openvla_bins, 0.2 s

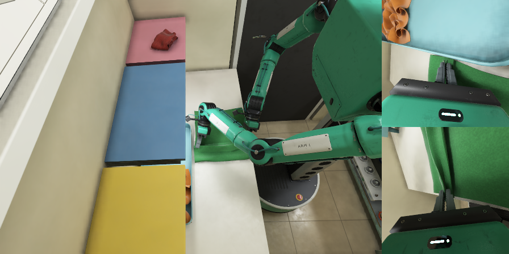R 298 78 1072, -16 95 27, 3 -26 96, 5. L 38 99 1084, -22 91 35, 2 -36 93, 5. Base. Camera 1027, -8 -50 -86

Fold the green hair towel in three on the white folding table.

128 129 134 126 128 128 16 128 129 134 126 127 129 14 128 128 128
